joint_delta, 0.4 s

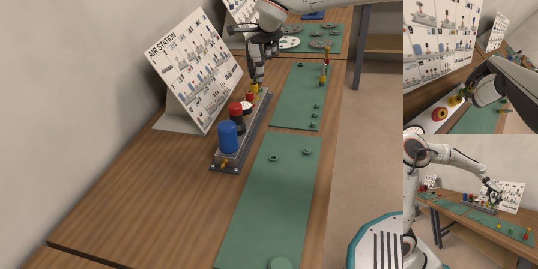R joints 7 13 88 -55 72 49, 665 -170 91, 1 0 -100, 45 -89 0, 18, tips 21 46 176, 34 86 178, 9 86 178, -14 60 80, -31 60 72. Torso joints 249. Base. Camera 396 801 598, 38 -72 -58, -92 -37 -13

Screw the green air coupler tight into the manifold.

R531465543602377356507t501496500i500504500m500503500r500500500l501500500 B500500500
